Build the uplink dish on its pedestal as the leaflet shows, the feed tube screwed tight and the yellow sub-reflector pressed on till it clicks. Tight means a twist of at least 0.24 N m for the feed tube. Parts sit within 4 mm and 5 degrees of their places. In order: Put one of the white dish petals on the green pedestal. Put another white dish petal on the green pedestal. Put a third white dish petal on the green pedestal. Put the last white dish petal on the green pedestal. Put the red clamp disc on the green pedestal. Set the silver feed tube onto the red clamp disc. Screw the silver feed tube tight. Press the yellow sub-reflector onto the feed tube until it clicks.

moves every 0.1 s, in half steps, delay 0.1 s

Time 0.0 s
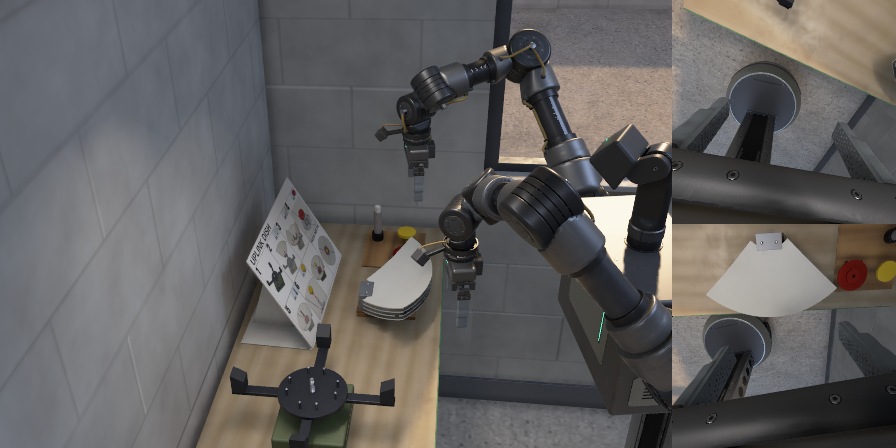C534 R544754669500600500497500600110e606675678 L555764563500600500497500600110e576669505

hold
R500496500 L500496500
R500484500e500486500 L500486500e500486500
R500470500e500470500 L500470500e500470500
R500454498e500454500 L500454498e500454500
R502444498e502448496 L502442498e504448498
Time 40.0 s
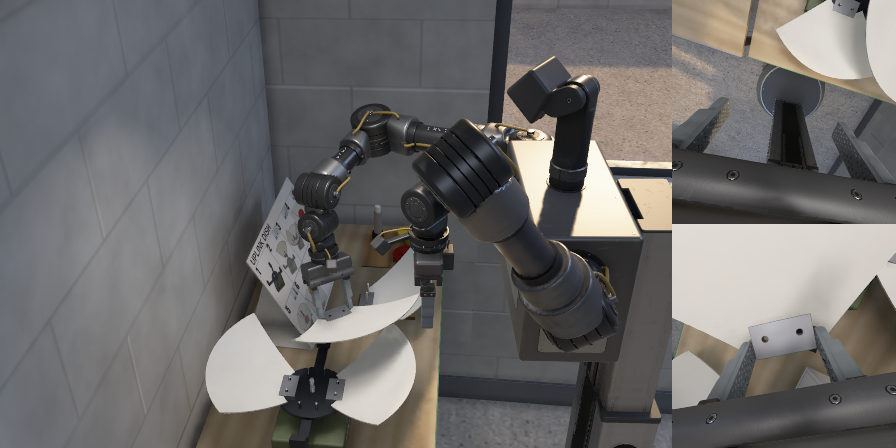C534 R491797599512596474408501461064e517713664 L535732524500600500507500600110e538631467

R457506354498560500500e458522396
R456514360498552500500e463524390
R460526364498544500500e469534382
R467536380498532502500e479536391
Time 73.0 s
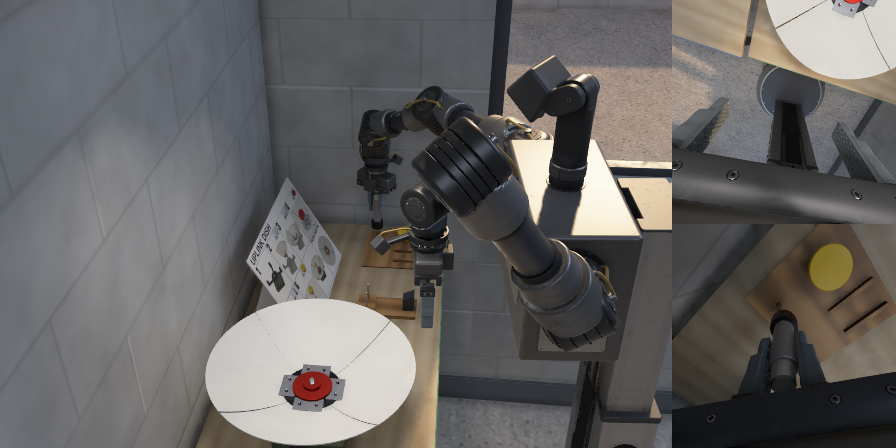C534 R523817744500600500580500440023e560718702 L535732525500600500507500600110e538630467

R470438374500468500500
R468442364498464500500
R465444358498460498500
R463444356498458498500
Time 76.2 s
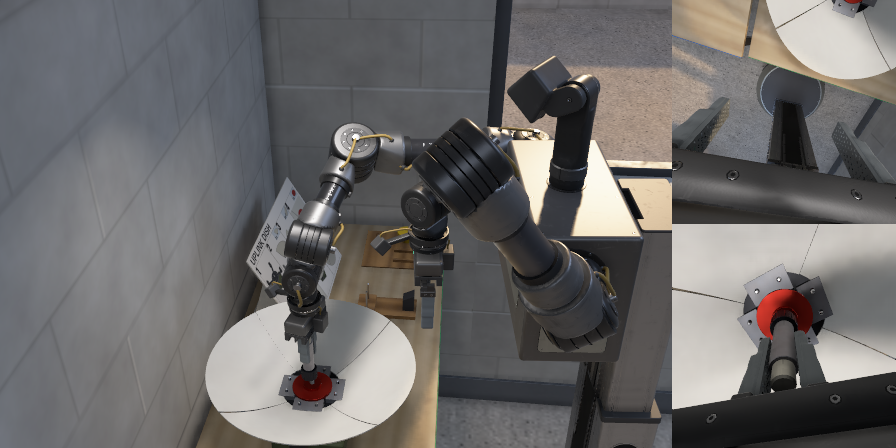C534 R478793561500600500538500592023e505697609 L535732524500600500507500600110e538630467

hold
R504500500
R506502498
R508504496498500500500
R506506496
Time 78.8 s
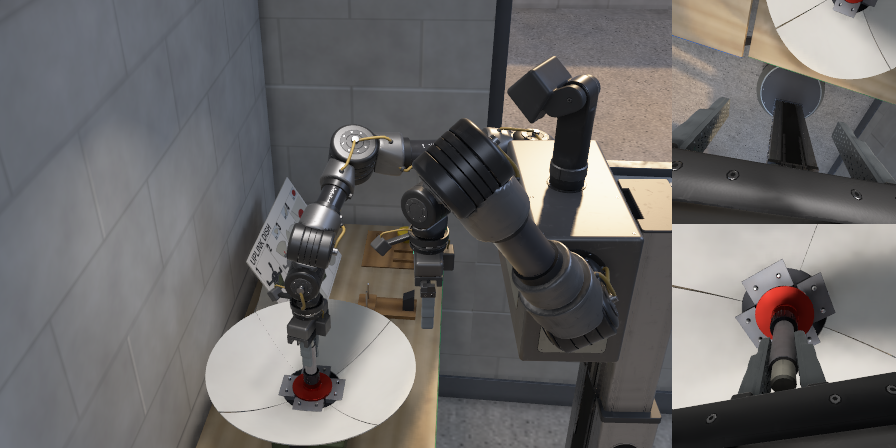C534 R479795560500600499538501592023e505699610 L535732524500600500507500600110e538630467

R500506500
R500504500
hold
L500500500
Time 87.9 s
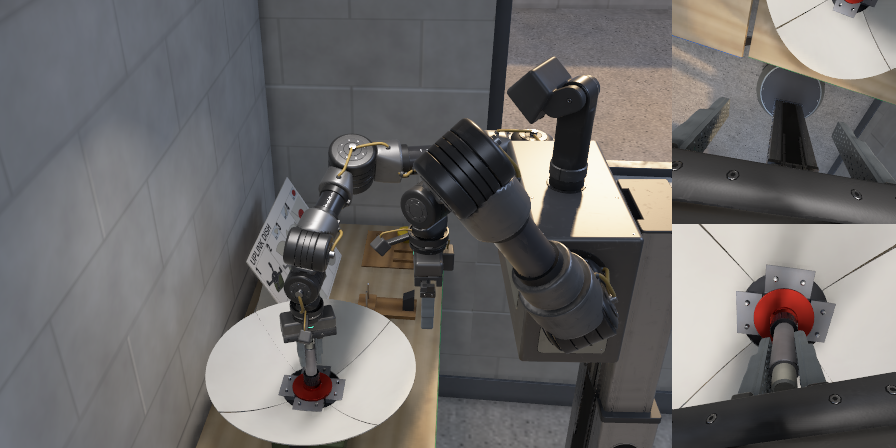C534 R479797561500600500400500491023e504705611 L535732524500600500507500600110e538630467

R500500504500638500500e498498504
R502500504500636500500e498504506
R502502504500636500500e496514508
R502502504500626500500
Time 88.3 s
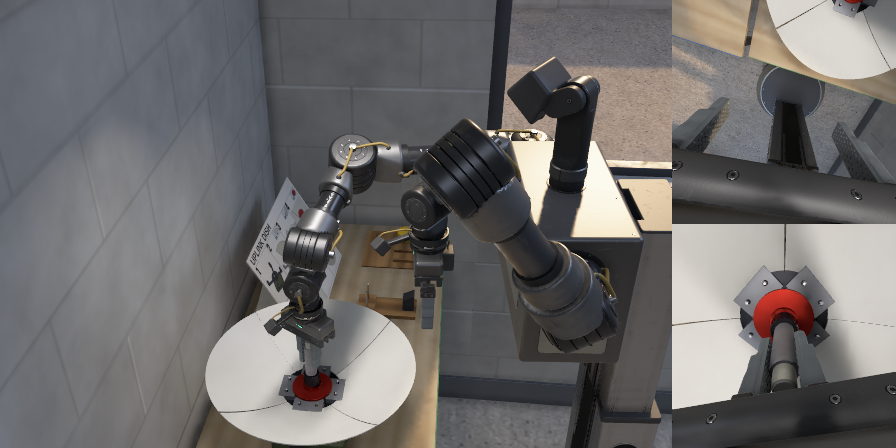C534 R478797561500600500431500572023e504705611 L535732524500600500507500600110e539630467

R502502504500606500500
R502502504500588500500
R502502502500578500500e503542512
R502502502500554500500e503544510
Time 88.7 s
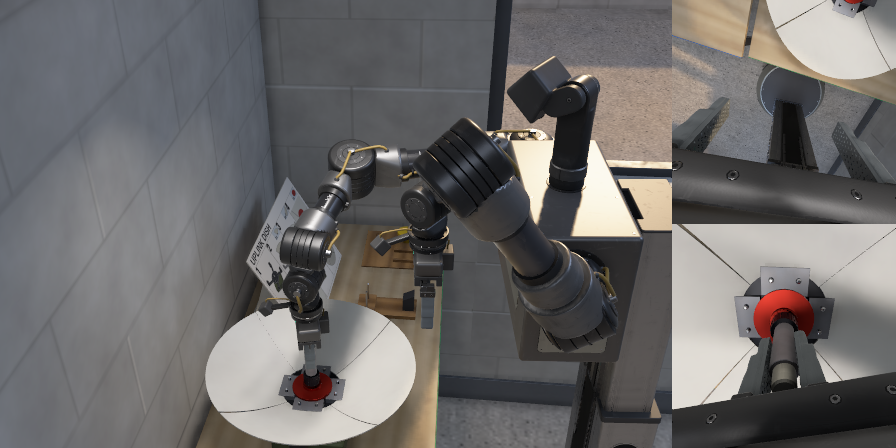C534 R478798561500600500497500600023e504709612 L535732524500600500507500600110e538630467

R502502502500526500500
hold
hold
hold
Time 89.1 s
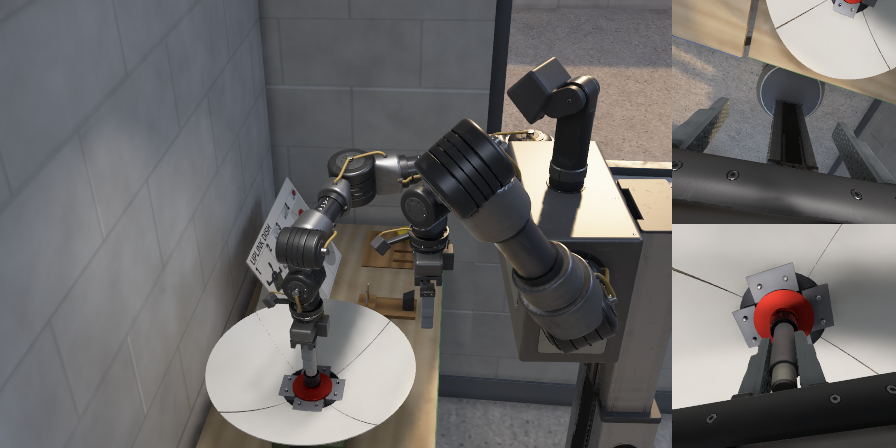C534 R478798561500600500521500598023e504714613 L535732524500600500507500600110e539630467

R502502502500498500515
R502502502500498500511
R502500502
hold
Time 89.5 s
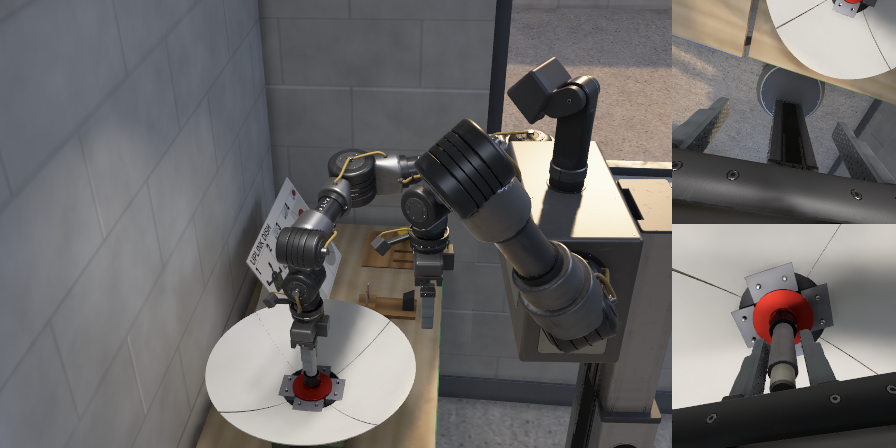C534 R478798561500600500521500598038e504715613 L535732524500600500507500600110e539630467

R500498498500482500500e502484500
R500500498500436500500e497454490
R500500498500392500500e497442488
R502500502500368500500 Le498506498
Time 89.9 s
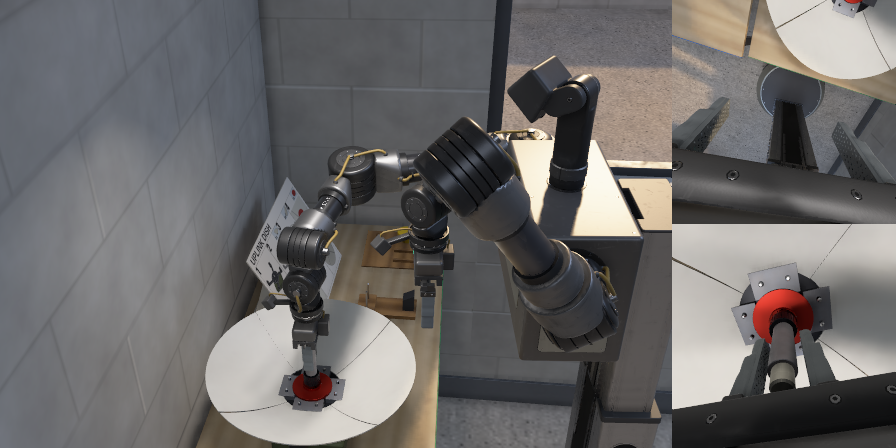C534 R478798561500600500514500599034e504711612 L535732524500600500507500600110e538630467

R502498500500362500500
R500498500500362500500
R500500502500364500500
R500500502500364500500
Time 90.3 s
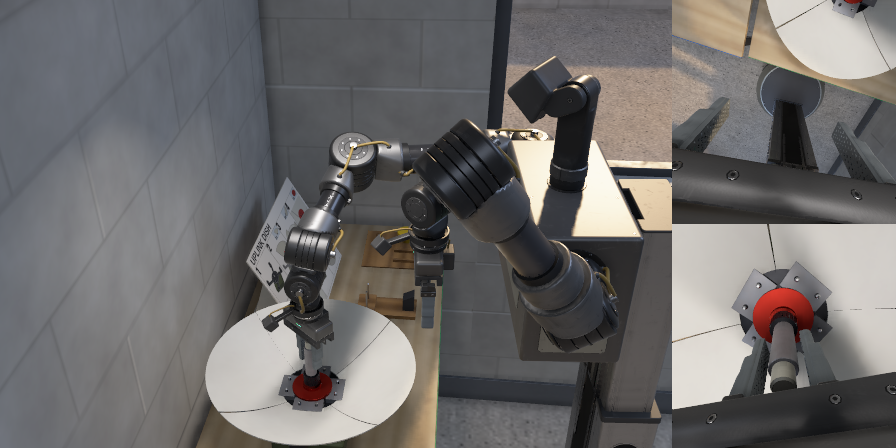C534 R479798561500600500427500568034e504703610 L535732524500600500507500600110e538631467

R502498500500362500500
R500500498500362500500
R500498498500364500500e507462478
R500500500500362500500e505470486
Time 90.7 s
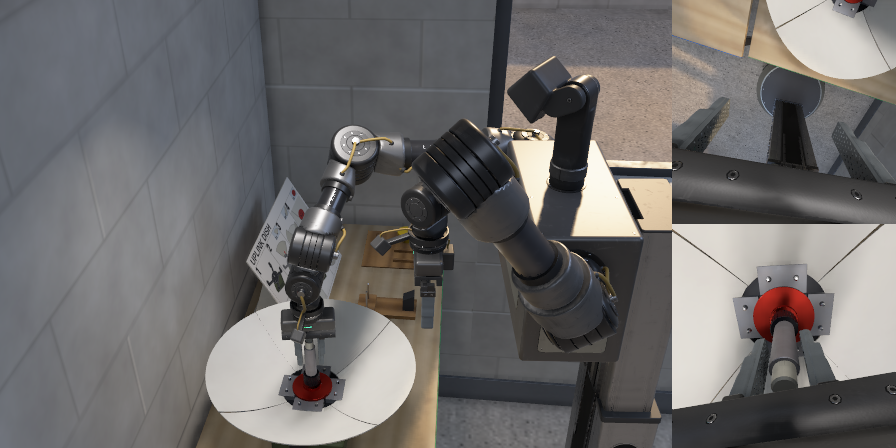C534 R479798561500600500401500486034e505698608 L535732524500600500507500600110e538631467

R500498500500362500500e504480492
R500500500500364500500e500498500
R500500500500362500500e500500500
R500500500500362500500e500500502
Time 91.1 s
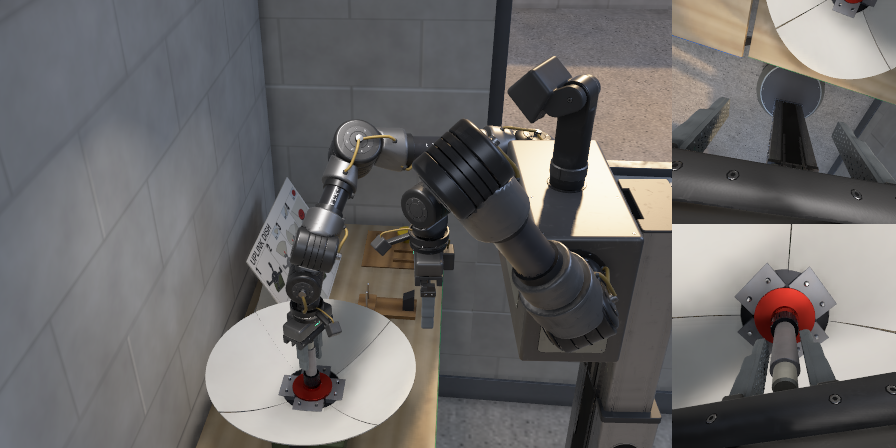C534 R479798561500600500450500414034e506694606 L535732524500600500507500600110e538630467

R500500502500364500500e500498502
R500500500500362500500e500498502
R500500500500364500500e500498502
R500500500500362500500e500500502
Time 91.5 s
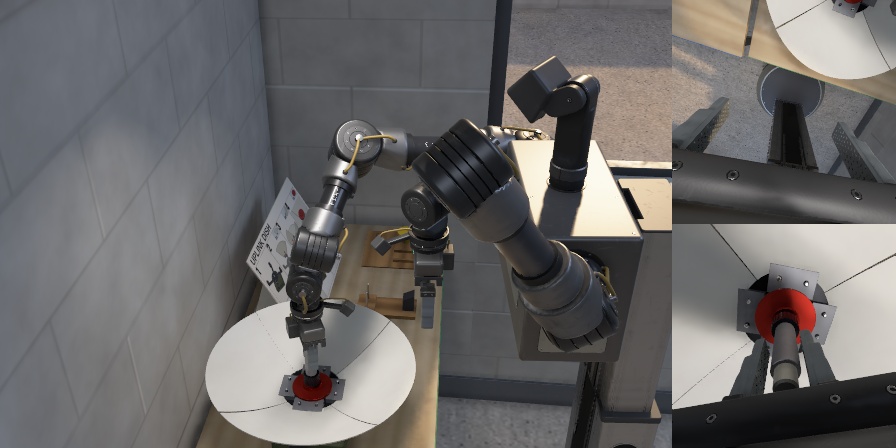C534 R479798561500600500537500407034e506694606 L535732524500600500507500600110e538630467

R500500500500362500500e500500502
R500498500498364500500e500498502
R500498500498382500466e500498502
R500500502500428500500
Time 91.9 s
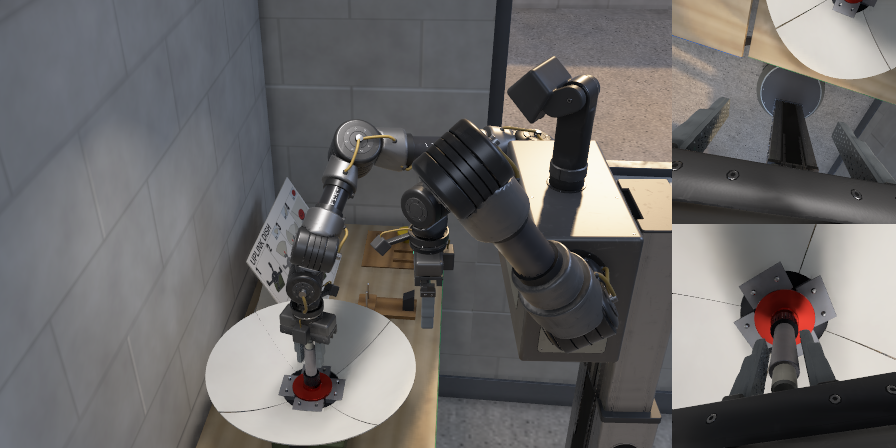C534 R479798561500600500596500471034e506694606 L535732524500600500507500600110e538631467

R500500500500470500500
hold
hold
hold
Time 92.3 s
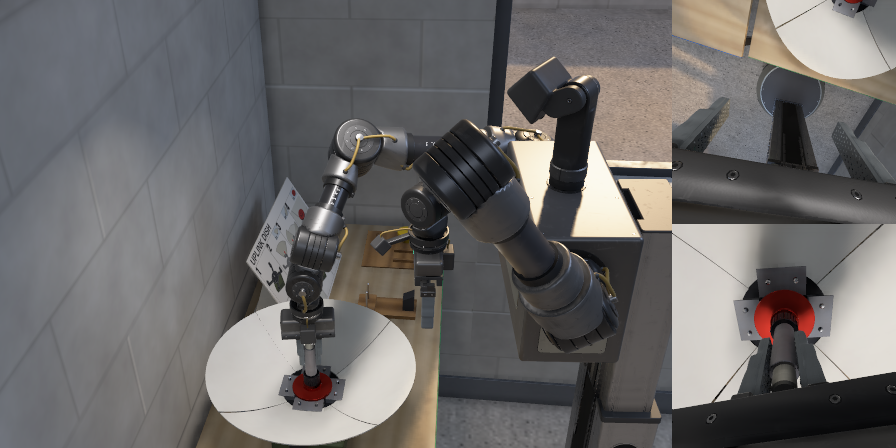C534 R478798561500600500600500503023e506693606 L535732524500600500507500600110e538631467

R500500500500520500500
R500500500500564500500
R500500500500608500500
R500500500500632500500
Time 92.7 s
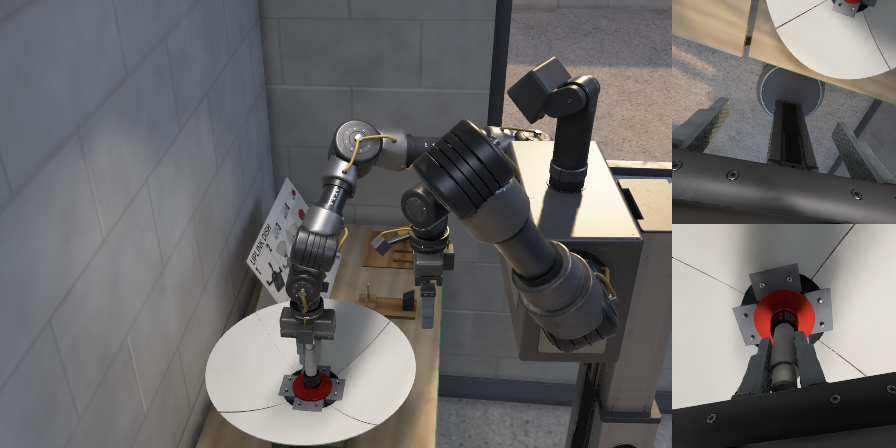C534 R479798561500600500598500478023e505694607 L535732524500600500507500600110e538631467

R498500498500638500500
R498500498500640500500
R498500500500638500500
R498500500500638500500e497526510
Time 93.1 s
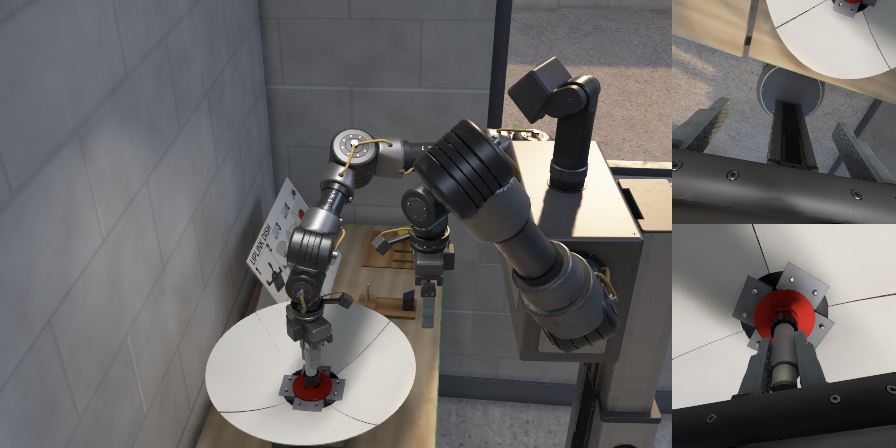C534 R479798561500600500544500410023e504701610 L535732524500600500507500600110e538631467

R498498502500638500500e498514506
R498498502500640500500e500498500
R498498502500638500500e500492498
R498498502500636500500e500502500
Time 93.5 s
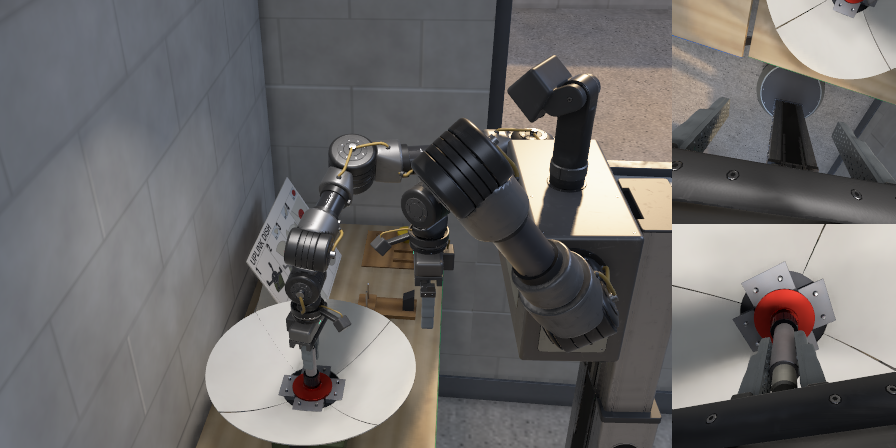C534 R479798561500600500457500410023e504705611 L535732524500600500507500600110e538630467

R498498504500638500500e498500504
R498498504500638500500e500496500
R500498504500638500500e500500502
R500498506500640500500e500502504
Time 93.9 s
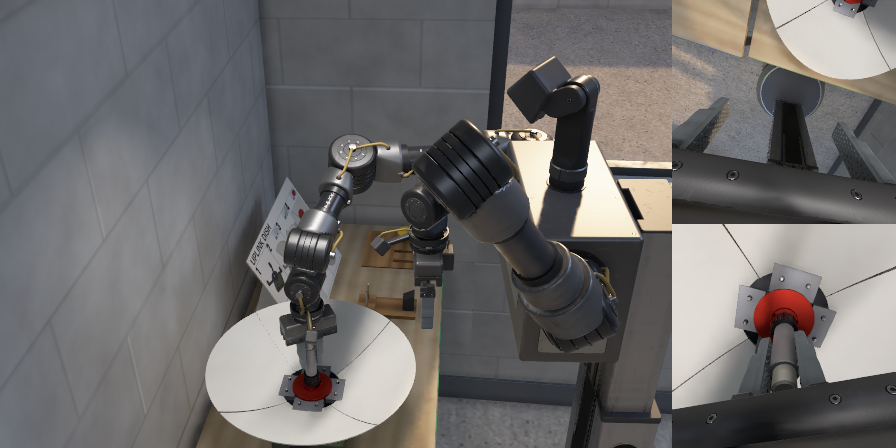C534 R479798560500600500403500477023e504705610 L535732524500600500507500600110e538631467

R500498506500638500500e500502504
R502498506500636500500e498496506
R502498506500638500500e498494504
R502498506500638500500e498502506
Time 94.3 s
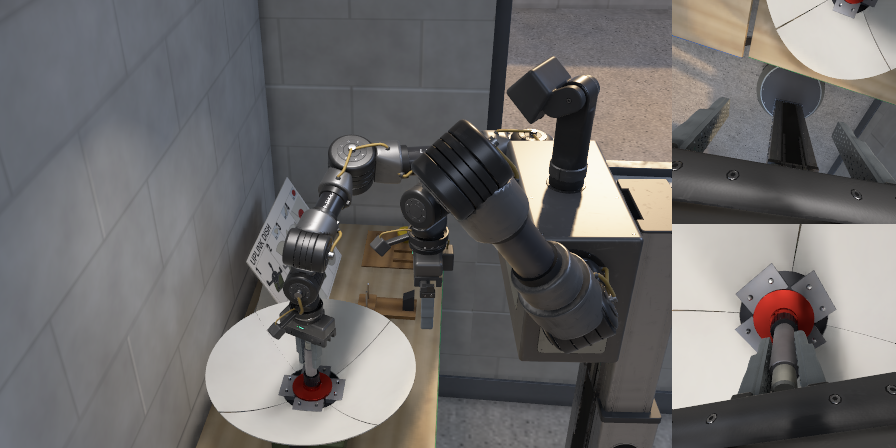C534 R478798560500600500421500562023e504705611 L535732524500600500507500600110e538631467

R504498504500630500500
R504498504500604500500
R504498504500582500500
R504498502500570500500
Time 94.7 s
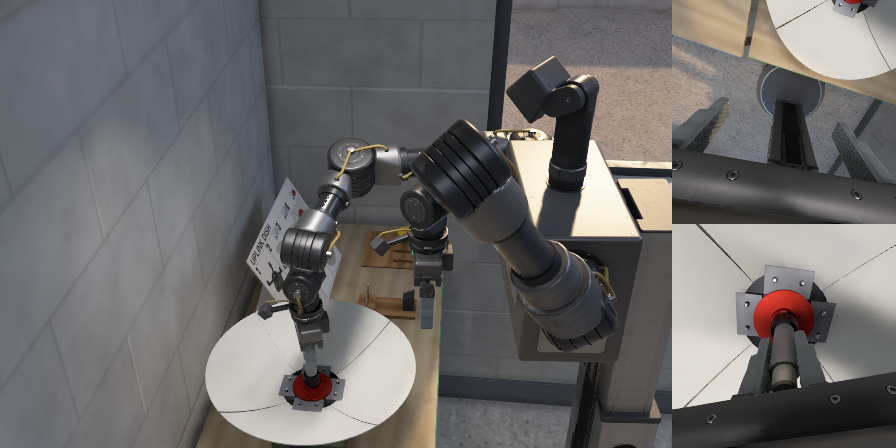C534 R478798561500600500487500599023e504707611 L535732524500600500507500600110e538630467

R504498502500560500500e503544512
R504498502500538500500
hold
hold
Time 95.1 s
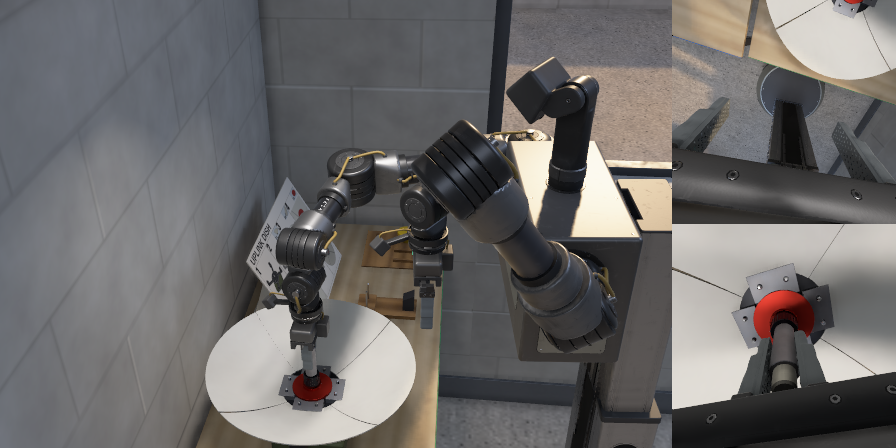C534 R478798561500600500521500598023e504714613 L535732524500600500507500600110e538631467

hold
R504498502500498500515
R504498502500498500511
hold
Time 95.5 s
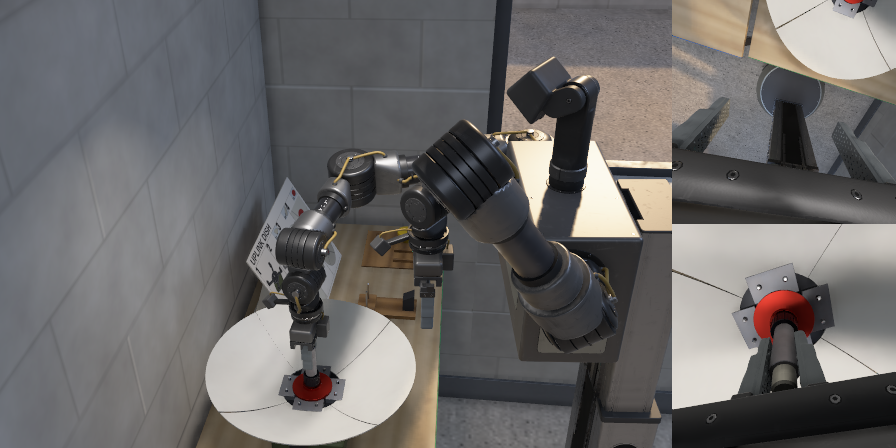C534 R478798561500600500521500598023e504714613 L535732524500600500507500600110e538631467

hold
R502500498498498500500
R500500498498464500500e498476500
R500500500500416500500e500450492
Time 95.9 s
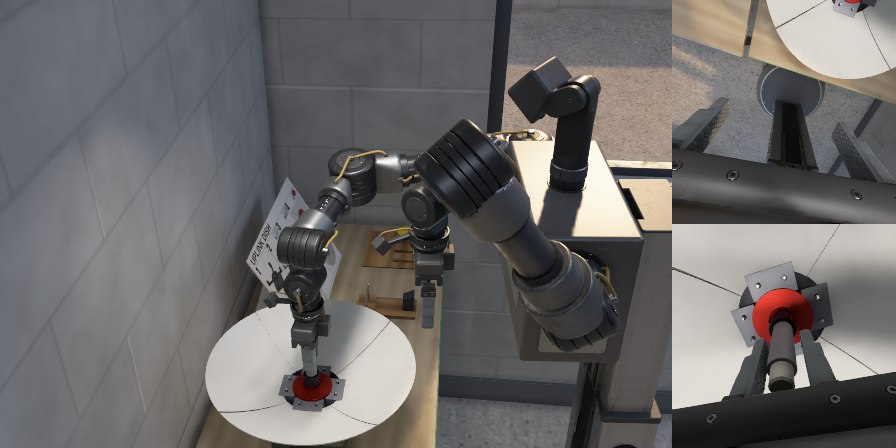C534 R479798561500600499519501598034e504714613 L535732524500600500507500600110e538631467

R500498502502378500500
R502498500500366500500e503456484
R500500500500364500500
R498500500500362500500
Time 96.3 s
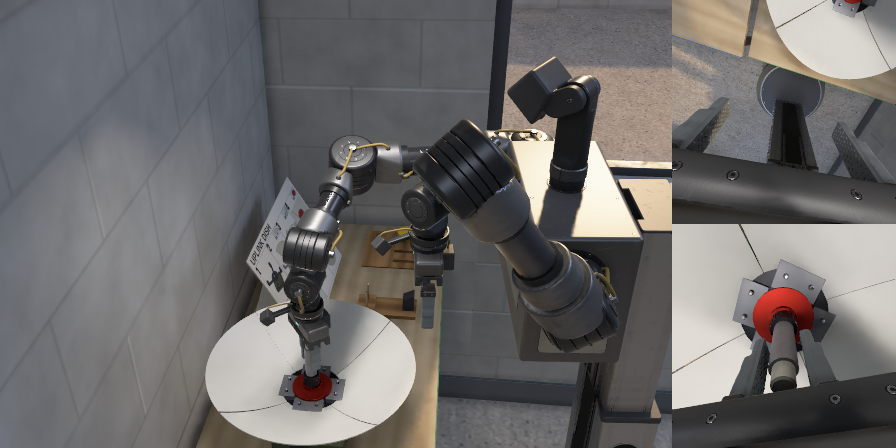C534 R479798561500600500446500584034e504706611 L535732524500600500507500600110e538631467

R500500502500362500500
R500498500500362500500
R502500500500362500500
R500500500500362500500
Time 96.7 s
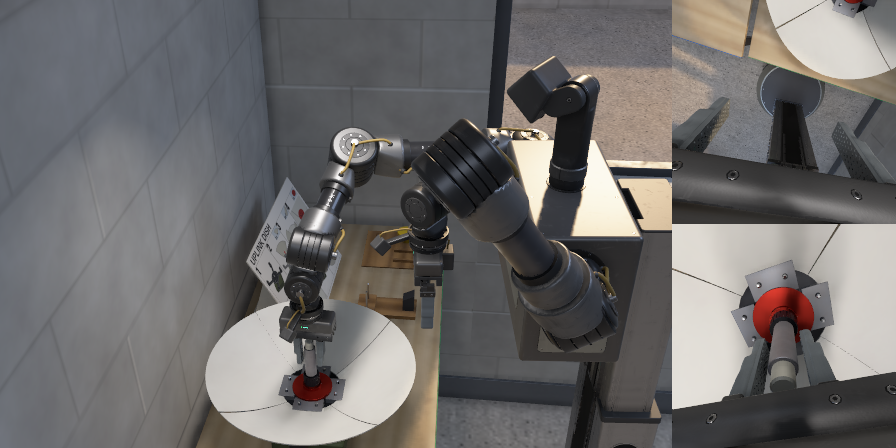C534 R479798561500600500402500521034e505700609 L535732524500600500507500600110e538631467

R500500500500362500500e507462480
R500498500500364500500e505472486
R500498500500364500500e502488496
R500500500500364500500e500498502
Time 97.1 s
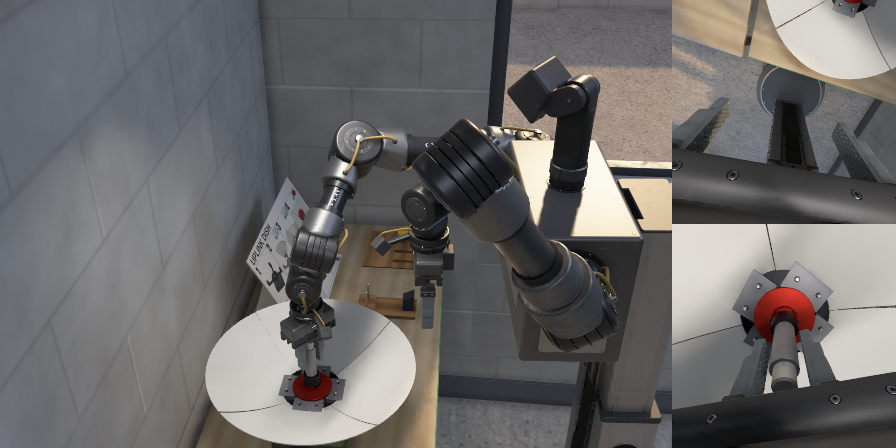C534 R479798561500600500430500428034e506694605 L535732524500600500507500600110e538631467

R500500500498362500500e498504508
R500500502500362500500e500500504
R500500500500362500500e500498502
R500500500500362502500e500498502
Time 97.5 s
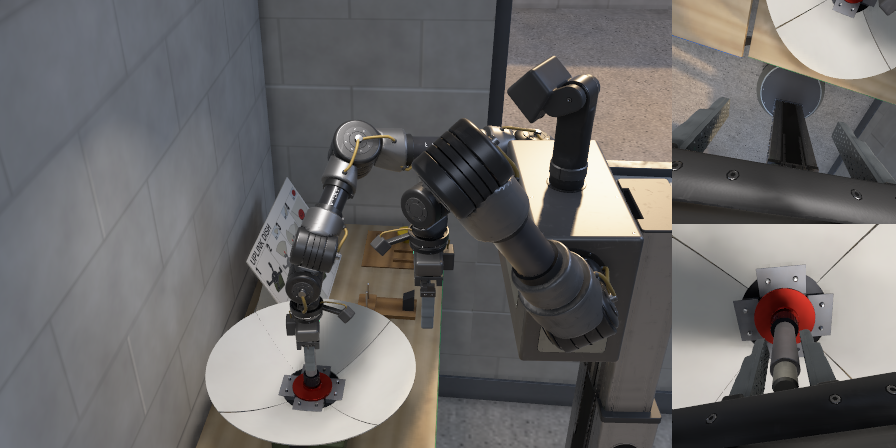C534 R479798561500600500501500400034e505694606 L535732524500600500507500600110e538630467

R502500500500362500500e500498502
R500500502500362500500e500498504
R500500502500362500500e500498502
R500500500500364500466e500500502
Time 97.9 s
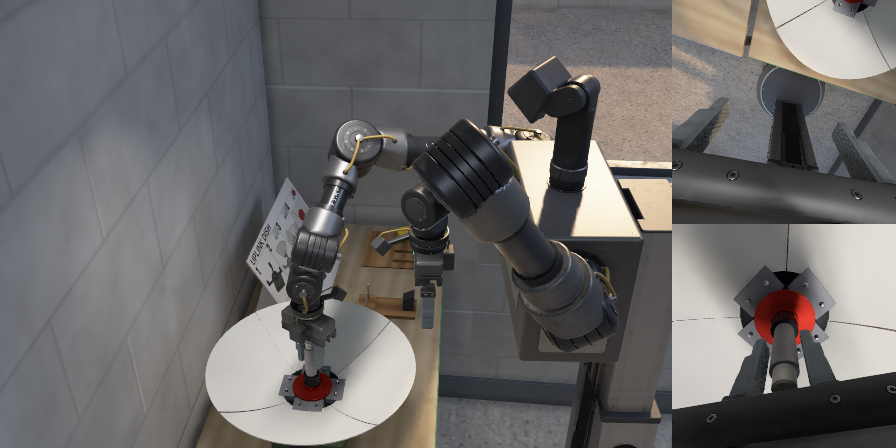C534 R479798561500600500585500448034e506694606 L535732524500600500507500600110e538631467

R500500500500398500500
R500500500500448500500
R500498500500484500500
hold
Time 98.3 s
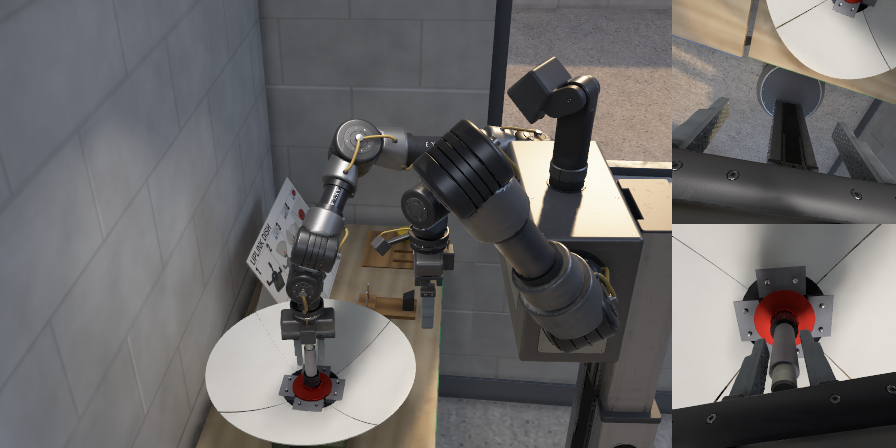C534 R479798561500600500600500502034e506693606 L535732524500600500507500600110e538631467

hold
hold
hold
R502500500500502500500
R502500500500536500500
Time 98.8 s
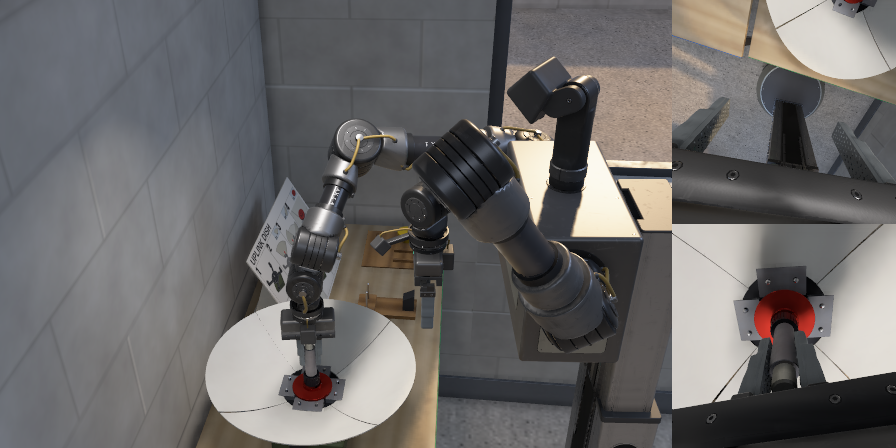C534 R478798561500600500600500502023e506693606 L535732524500600500507500600110e538631467

R502500500500584500500
R500500500500622500500
R500500500500636500500
R500500500500638500500
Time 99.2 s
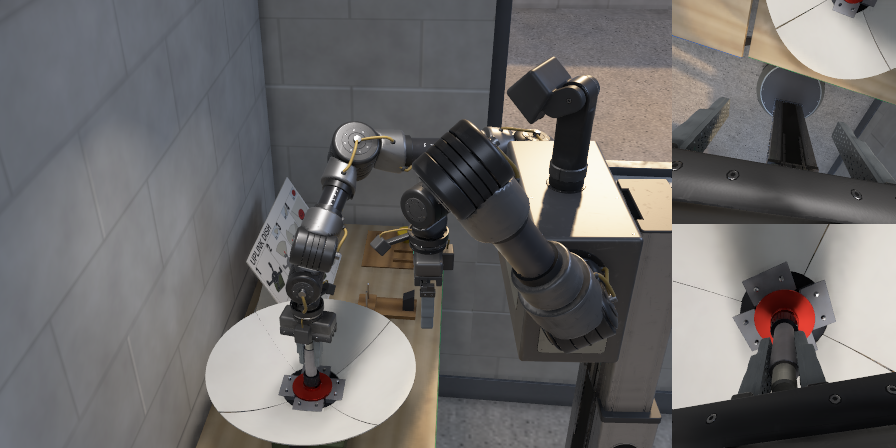C534 R479798561500600500592500460023e505696608 L535732524500600500507500600110e538631467

R500500502500636500500
R498500502500638500500
R498500502500638500500e497524510
R498500502500638500500e498508502
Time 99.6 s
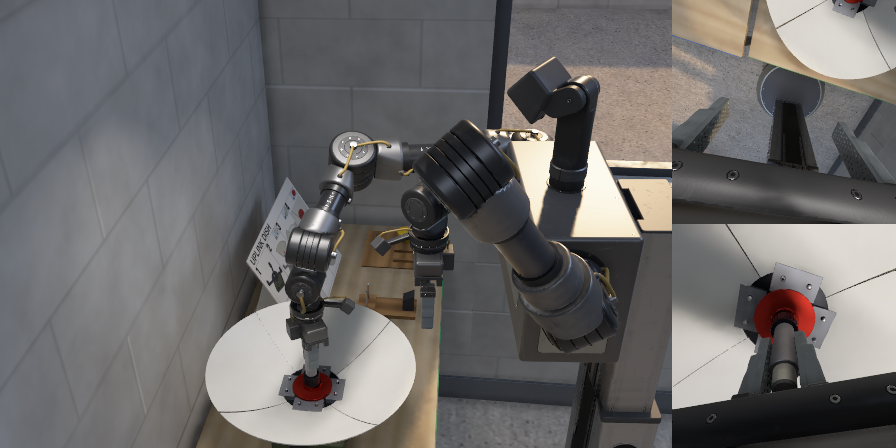C534 R479798561500600500525500403023e504704611 L535732524500600500507500600110e538631467

R498500502500636500500e498502502
R498500504500638500500e498498502
R498500504500636500500e500502502
R498500504500636500500e500494500
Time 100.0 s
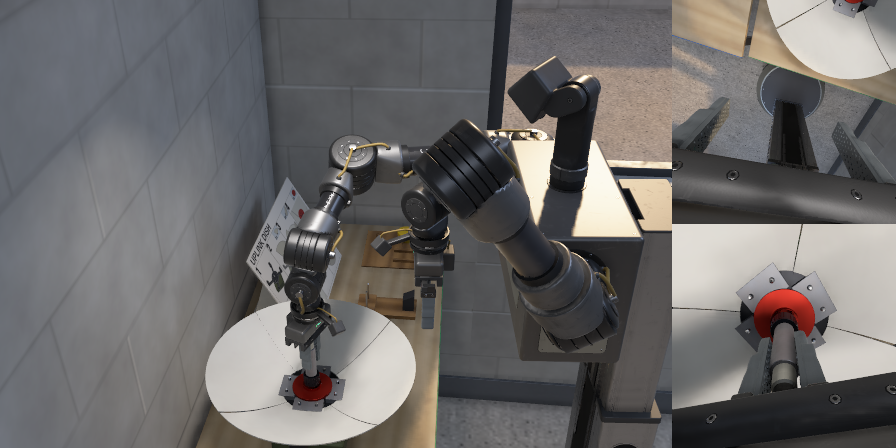C534 R479798561500600500440500420023e504705611 L535732524500600500507500600110e538631467

R498500504500638500500e500496500
R498500504500638500500e500502502
R500500506500638500500e498502506
R500500506500638500500e498500506
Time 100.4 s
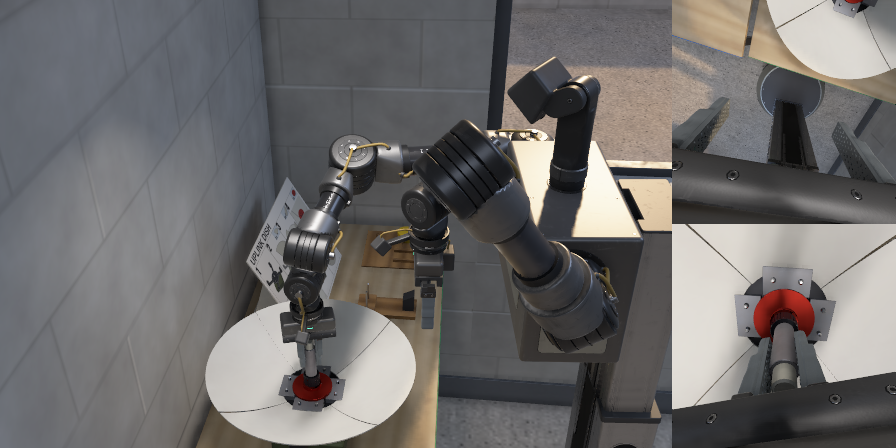C534 R479798560500600500400500497023e504705610 L535732524500600500507500600110e538631467

R500500506500638500500e500500504
R500500506500636500500e498496504
R502500506500638500500
R502500504500622500500
